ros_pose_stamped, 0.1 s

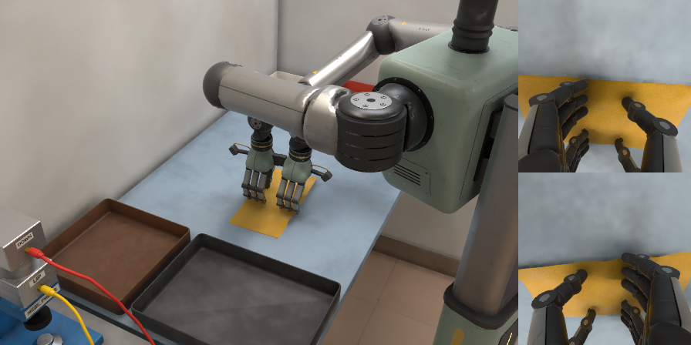R 458 -2 21, 6 3 -100, -38 93 1, 50, tips 0 -35 145, 23 33 146, 0 33 147, -23 33 147. L 551 36 22, -1 1 -100, 37 -93 -1, 50, tips 0 35 145, 23 -33 146, 0 -33 146, -23 -33 147. Base. Camera -369 875 933, 61 -55 -56, -67 -74 0
right_pose: {position: {x: 0.4581, y: -0.0019, z: 0.0209}, orientation: {x: -0.193, y: 0.981, z: 0.011, w: 0.032}}
right_gripper: {position: 0.0502}
right_thumb: {thumb_x: 0.0000, thumb_y: -0.0353, thumb_z: 0.1450}
right_index: {index_x: 0.0230, index_y: 0.0328, index_z: 0.1464}
right_middle: {middle_x: 0.0000, middle_y: 0.0326, middle_z: 0.1466}
right_ring: {ring_x: -0.0230, ring_y: 0.0327, ring_z: 0.1466}
left_pose: {position: {x: 0.5510, y: 0.0364, z: 0.0221}, orientation: {x: -0.982, y: -0.188, z: 0.003, w: 0.005}}
left_gripper: {position: 0.0499}
left_thumb: {thumb_x: 0.0000, thumb_y: 0.0350, thumb_z: 0.1448}
left_index: {index_x: 0.0230, index_y: -0.0328, index_z: 0.1461}
left_middle: {middle_x: 0.0000, middle_y: -0.0326, middle_z: 0.1464}
left_ring: {ring_x: -0.0230, ring_y: -0.0326, ring_z: 0.1466}
base: {forward: 0.0000, left: 0.0000, turn_left: 0.000}

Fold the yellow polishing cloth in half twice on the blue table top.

right_pose: {position: {x: 0.4584, y: -0.0012, z: 0.0181}, orientation: {x: -0.193, y: 0.981, z: 0.011, w: 0.032}}
right_gripper: {position: 0.0501}
right_thumb: {thumb_x: 0.0000, thumb_y: -0.0351, thumb_z: 0.1450}
right_index: {index_x: 0.0230, index_y: 0.0331, index_z: 0.1464}
right_middle: {middle_x: 0.0000, middle_y: 0.0326, middle_z: 0.1464}
right_ring: {ring_x: -0.0230, ring_y: 0.0327, ring_z: 0.1464}
left_pose: {position: {x: 0.5514, y: 0.0370, z: 0.0192}, orientation: {x: -0.982, y: -0.188, z: 0.003, w: 0.005}}
left_thumb: {thumb_x: 0.0000, thumb_y: 0.0353, thumb_z: 0.1448}
left_index: {index_x: 0.0230, index_y: -0.0323, index_z: 0.1461}
left_middle: {middle_x: 0.0000, middle_y: -0.0323, middle_z: 0.1464}
left_ring: {ring_x: -0.0230, ring_y: -0.0323, ring_z: 0.1466}
base: {forward: -0.0001, left: 0.0000, turn_left: -0.001}
